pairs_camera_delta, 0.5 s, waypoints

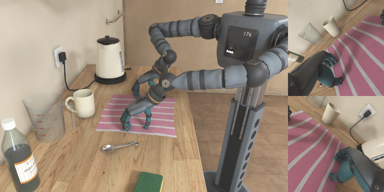R 2 4 1072, -1 89 46, -99 -6 10, 49, tips 14 15 124, 21 79 125, 4 79 125, -12 80 122, -28 82 109. L -25 111 869, -1 88 47, 99 6 -10, 50, tips 15 -14 124, 21 -79 126, 4 -80 125, -12 -80 122, -27 -82 109. Camera 519, 1 -88 -47

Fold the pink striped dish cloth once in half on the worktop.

R: position x=+0 y=+3 z=+2 rotation rx=+0.2 ry=+0.1 rz=-0.2 grip=-7 thumb thumb_x=+1 thumb_y=+5 thumb_z=+0 index index_x=+0 index_y=-5 index_z=+0 middle middle_x=+0 middle_y=-4 middle_z=+0 ring ring_x=+0 ring_y=-5 ring_z=+0 little little_x=+0 little_y=-5 little_z=+0 | L: position x=+1 y=+3 z=+1 rotation rx=+0.0 ry=+0.1 rz=-0.3 grip=-8 thumb thumb_x=+0 thumb_y=-5 thumb_z=+0 index index_x=+0 index_y=+5 index_z=+0 middle middle_x=+0 middle_y=+5 middle_z=+0 ring ring_x=+0 ring_y=+5 ring_z=+0 little little_x=+0 little_y=+4 little_z=+0
